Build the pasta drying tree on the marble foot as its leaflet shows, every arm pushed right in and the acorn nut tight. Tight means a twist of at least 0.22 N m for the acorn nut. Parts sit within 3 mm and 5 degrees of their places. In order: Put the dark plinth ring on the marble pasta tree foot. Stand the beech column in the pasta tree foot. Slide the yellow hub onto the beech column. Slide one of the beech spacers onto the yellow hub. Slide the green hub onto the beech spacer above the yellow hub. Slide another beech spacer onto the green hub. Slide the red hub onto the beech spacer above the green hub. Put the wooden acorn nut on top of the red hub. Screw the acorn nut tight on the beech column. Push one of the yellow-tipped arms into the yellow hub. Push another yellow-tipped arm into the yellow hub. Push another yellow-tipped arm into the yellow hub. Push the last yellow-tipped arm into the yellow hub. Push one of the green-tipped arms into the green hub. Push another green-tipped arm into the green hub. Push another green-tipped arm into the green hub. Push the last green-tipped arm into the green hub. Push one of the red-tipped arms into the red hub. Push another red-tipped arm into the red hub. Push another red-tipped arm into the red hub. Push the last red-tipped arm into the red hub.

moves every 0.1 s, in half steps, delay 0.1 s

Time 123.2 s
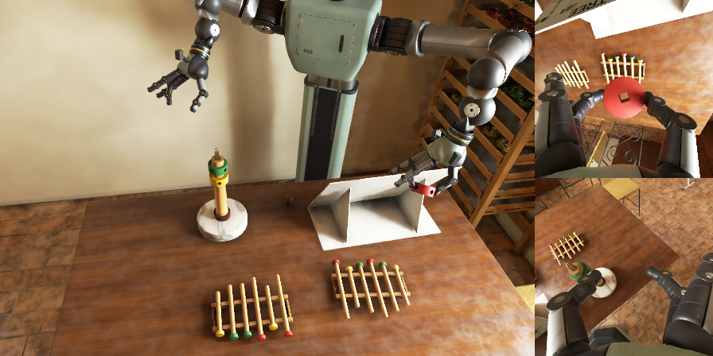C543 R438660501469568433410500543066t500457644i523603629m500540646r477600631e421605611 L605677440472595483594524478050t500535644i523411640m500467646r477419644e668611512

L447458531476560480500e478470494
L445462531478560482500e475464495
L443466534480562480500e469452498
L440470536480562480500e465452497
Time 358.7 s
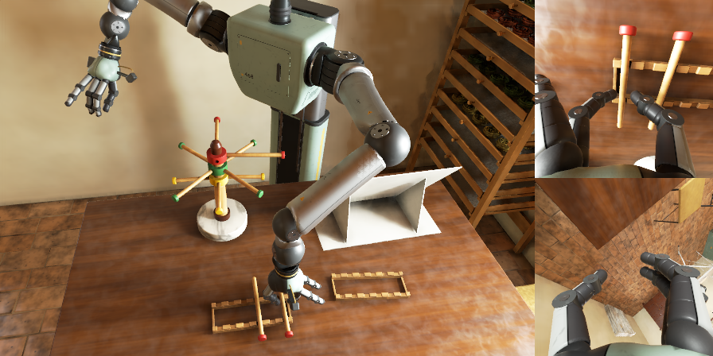C543 R380660494471587460477453415048t500466645i523532646m500531647r477602629e385595594 L515749391500600500401500485018t500519645i523399631m500483647r477398630e568635424

L502526502
L500524502
L500514502
hold
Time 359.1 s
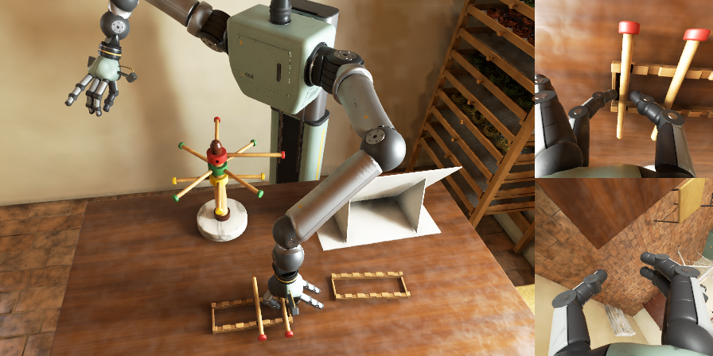C543 R380659494471587460477453415048t500466645i523532646m500531647r477602629e385595594 L515754391500600500401500485018t500519645i523399631m500483647r477398630e567638424

hold
Lt500498500i500498498m500502500
Lt500495500m500506500
hold
Lt500495500m500506500
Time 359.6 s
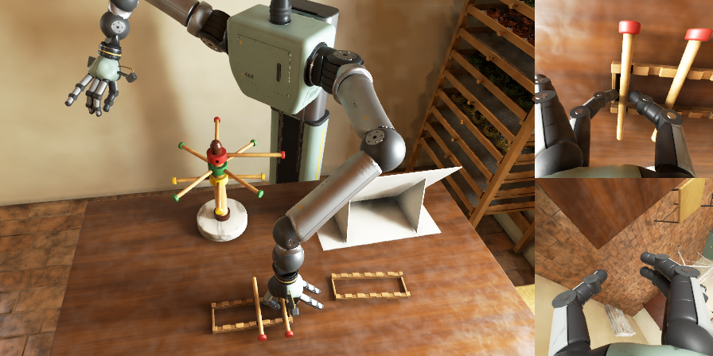C543 R380659494471587460477453415048t500466645i523532646m500531647r477602629e385595594 L515754391500600500401500485011t500516645i523400631m500487647r477398630e567638424

Lt500495500m500506500
Lt500498499m500504498
Lt500495497i500500499m500510495r500502501
Lt500491496i500503503m500516492r500505504
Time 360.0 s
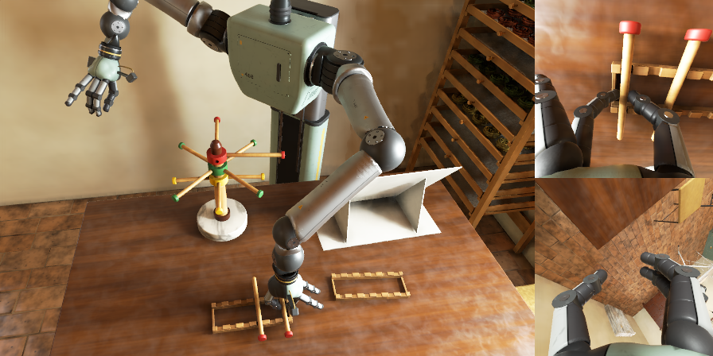C543 R380659494471587460477453415048t500466645i523532646m500531647r477602629e385595594 L515754391500600500401500485008t500514645i523400632m500488647r477398630e567638424

Lt500490495i500506505m500516492r500506505
Lt500490496i500506505r500506505
Li500506505m500515493r500506505
Li500505504r500507505
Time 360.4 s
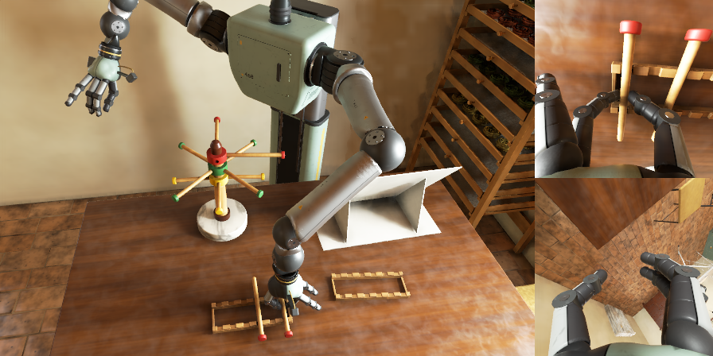C543 R380659494471587460477453415048t500466645i523532646m500531647r477602629e385595594 L515754391500600500401500485006t500513644i523407637m500490646r477405636e567638424

L500494502r500507505
L500480502i500502501r500507504
L500464502r500506504
L500456502i500502501r500505503
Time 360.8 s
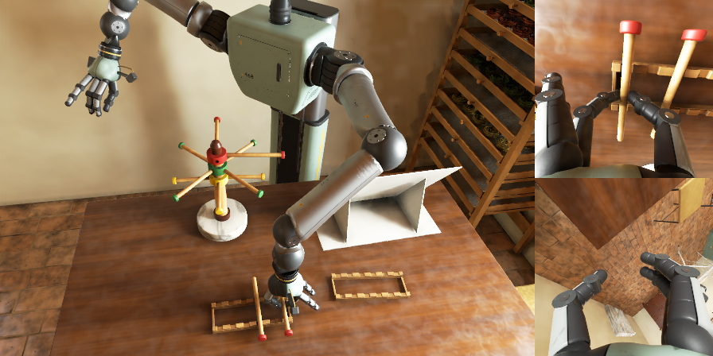C543 R380660494471587460477453415048t500466645i523532646m500531647r477602629e385595594 L515750391500600500401500485006t500513644i523411640m500490646r477413641e568636424

L500456502i500504502r500505502
L500458502i500505503r500502501
L500464502r500502501
L500478502i500504502m500515494r500504502
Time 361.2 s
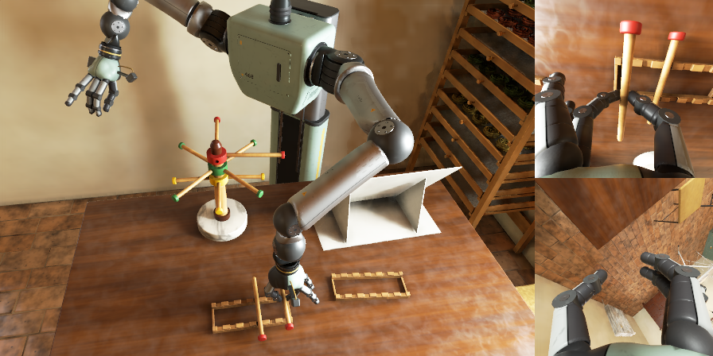C543 R380659494471587460477453415048t500466645i523532646m500531647r477602629e385595594 L515741391500600500401500485006t500513644i523415642m500490646r477417643e571632425

Lr500503501
hold
Li500502501r500502501
L500494502
